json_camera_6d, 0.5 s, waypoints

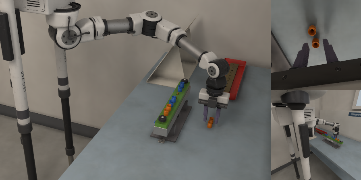R 303 117 1400, -2 88 47, 93 18 -31, 34. Base. Camera 797, 3 -88 -47
{"arm": {"position": [0.303, 0.117, 1.400], "rotation": [0.357, -0.436, 0.826, 0.934, 0.181, -0.307], "gripper": 0.034}, "base": [0.000, 0.000, 0.000]}

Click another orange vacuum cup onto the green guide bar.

{"arm": {"position": [0.301, 0.139, 1.412], "rotation": [0.358, -0.441, 0.823, 0.933, 0.188, -0.306], "gripper": 0.034}, "base": [0.000, 0.000, 0.000]}
